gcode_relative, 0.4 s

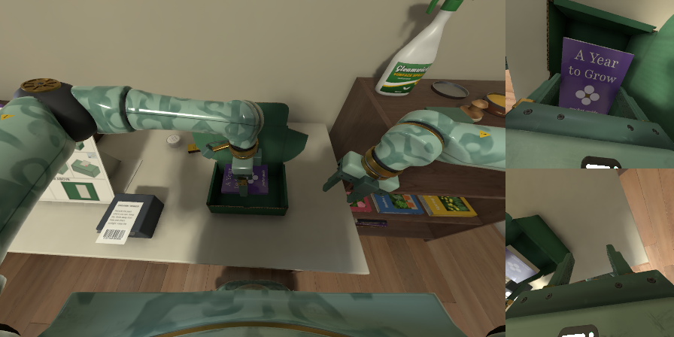R 371 -232 909, 2 21 -98, -38 -90 -20, 60. L 434 23 887, 0 1 -100, 100 -4 0, 99. Base. Head 0 54. Camera 159 -1 1315, 58 0 -81, 0 -100 0

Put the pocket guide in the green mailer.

T2 G91 G1 X-0.5 Y-9.1 Z-59.4 A0.0 B0.0 C0.0 S89.5
